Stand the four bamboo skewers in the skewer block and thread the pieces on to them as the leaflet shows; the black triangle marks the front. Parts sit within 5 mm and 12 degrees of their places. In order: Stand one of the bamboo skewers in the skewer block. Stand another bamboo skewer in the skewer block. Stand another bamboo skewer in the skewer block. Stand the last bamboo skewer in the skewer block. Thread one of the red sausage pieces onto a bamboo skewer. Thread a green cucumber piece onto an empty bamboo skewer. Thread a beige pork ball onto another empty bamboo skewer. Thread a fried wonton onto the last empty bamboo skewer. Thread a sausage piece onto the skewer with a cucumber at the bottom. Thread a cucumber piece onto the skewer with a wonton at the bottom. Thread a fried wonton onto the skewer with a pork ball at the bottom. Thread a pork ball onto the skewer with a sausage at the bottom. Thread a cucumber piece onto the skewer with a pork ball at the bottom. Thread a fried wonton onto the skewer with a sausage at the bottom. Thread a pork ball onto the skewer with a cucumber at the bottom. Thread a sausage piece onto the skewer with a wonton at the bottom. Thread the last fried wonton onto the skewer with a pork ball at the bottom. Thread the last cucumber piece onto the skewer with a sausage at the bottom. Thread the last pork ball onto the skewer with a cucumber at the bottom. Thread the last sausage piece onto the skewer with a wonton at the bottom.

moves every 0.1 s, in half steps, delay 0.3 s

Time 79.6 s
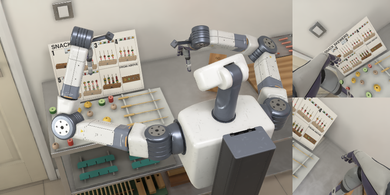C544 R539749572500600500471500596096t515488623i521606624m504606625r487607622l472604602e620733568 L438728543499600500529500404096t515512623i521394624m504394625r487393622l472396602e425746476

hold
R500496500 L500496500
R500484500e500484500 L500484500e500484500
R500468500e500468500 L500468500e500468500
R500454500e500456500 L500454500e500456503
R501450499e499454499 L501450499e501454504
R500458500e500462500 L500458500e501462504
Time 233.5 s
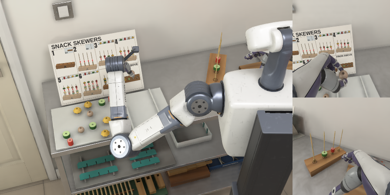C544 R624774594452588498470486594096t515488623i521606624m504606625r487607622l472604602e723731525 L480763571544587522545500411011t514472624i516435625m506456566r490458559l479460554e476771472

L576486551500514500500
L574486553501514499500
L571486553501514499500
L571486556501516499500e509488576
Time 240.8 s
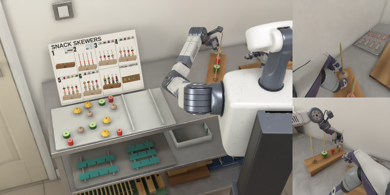C544 R624774594452588498470486594096t515488623i521606624m504606625r487607622l472604602e723731525 L591789642549587490479500402011t515472624i515435626m506456566r490458559l478460553e528763549

hold
hold
Lt500496499
Lt500498500i500502500
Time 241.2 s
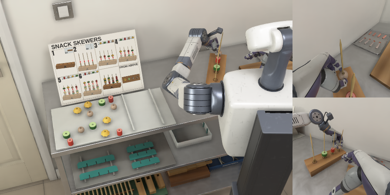C544 R624774594452588498470486594096t515488623i521606624m504606625r487607622l472604602e723731525 L591790642549587490479500402011t515472624i515435626m506456566r490458559l478460553e528764549

Lt500501500i500499500
Lt500503500i500497500
Lt500505500i500496500
Lt500507500i500493500m500500502r500500502l500500502
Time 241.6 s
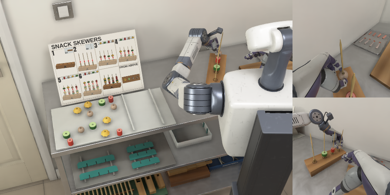C544 R624774594452588498470486594096t515488623i521606624m504606625r487607622l472604602e723731525 L591790642549587490479500402011t515472624i515435626m506456566r490458559l478460553e528764549

Lt500504500i500495500m500501504r500502503
Lm500500506r500502504
Lt500501500m500500505r500502503l500500502
L494500500m500499504r500500502
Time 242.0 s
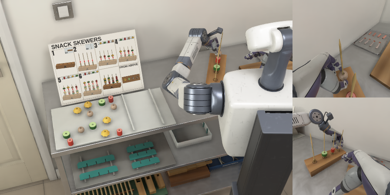C544 R624774594452588498470486594096t515488623i521606624m504606625r487607622l472604602e723731525 L591790642549587490479500402018t515477624i515430626m506456567r490458560l478460553e528764549

L486500503r500500502
L477498506m500500501l500500502
L470494507r500500502
L463492509
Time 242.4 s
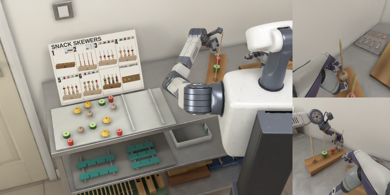C544 R624774594452588498470486594096t515488623i521606624m504606625r487607622l472604602e723731525 L591790642549587490479500402022t515479624i515427626m506457573r490461564l478460556e528764549

L458490509l501501502
L456488508
L462486508
L470486507
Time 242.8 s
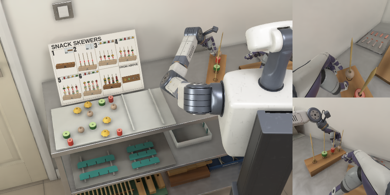C544 R624774594452588498470486594096t515488623i521606624m504606625r487607622l472604602e723731525 L585789644549587490479500402022t515479624i515427626m506457574r490460566l478460558e526763549

L479488505
hold
L497498500
hold
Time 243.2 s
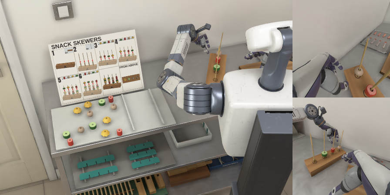C544 R624774594452588498470486594096t515488623i521606624m504606625r487607622l472604602e723731525 L576786645549587490479500402022t515479624i515427626m506457574r490460566l479461560e522761550

hold
L493496499t500505500i499495499
L484492496
L474490492500498500500i500496500e473498493
L466488489500496500500
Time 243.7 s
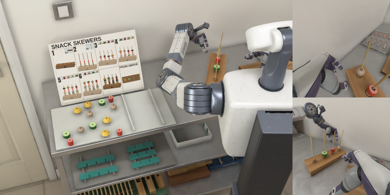C544 R624774594452588498470486594096t515488623i521606624m504606625r487607622l472604602e723731525 L575785645549587490479500402022t515479624i515427626m506457574r490460566l479461560e521760550

L459482485500496500500
L450480479500496500500
L440480472500494500500
L433482468500492500500
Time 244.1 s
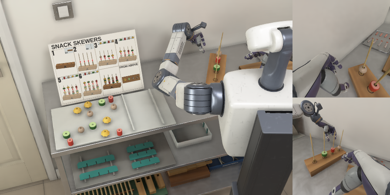C544 R624774594452588498470486594096t515488623i521606624m504606625r487607622l472604602e723731525 L570783644549587491481500402029t515484624i515422625m506457574r490460566l479461560e516760548

L430484463499490499500
L429486456499490499500
L430488446500490500500
L433488440500490500500
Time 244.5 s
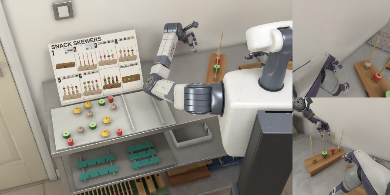C544 R624774594452588498470486594096t515488623i521606624m504606625r487607622l472604602e723731525 L558779638549587493486500401030t515484624i515422626m506457574r490460566l479461560e506762542

L434486436500490500500
L435486432499490499500
L437488427499488499500
L438490426497488500500
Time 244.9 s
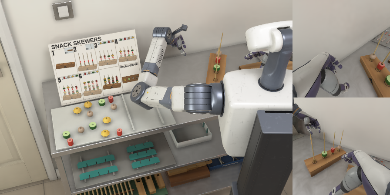C544 R624774594452588498470486594096t515488623i521606624m504606625r487607622l472604602e723731525 L542776627549587498494501400030t515484624i515422626m506457574r490460566l479461560e493765530

L438492423499488501500
L441496423500488500500
L441498426499486499500
L441496429499486499500
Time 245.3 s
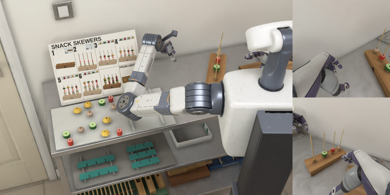C544 R624774594452588498470486594096t515488623i521606624m504606625r487607622l472604602e723731525 L529773612550587502503500400030t515484624i515422626m506457574r490460566l479461560e480764514

L441496429500486500500
L440498427500486500500
L438502429497484500500e500508411
L437506430497482500500
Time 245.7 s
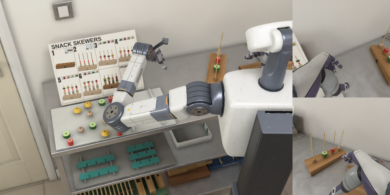C544 R624774594452588498470486594096t515488623i521606624m504606625r487607622l472604602e723731525 L516772596549587507514501401030t515484624i515422626m506457574r490460566l479461560e468758493

L434508430499480499500
L431510430500478500500
L434510433499476501500
L435512432497476500500
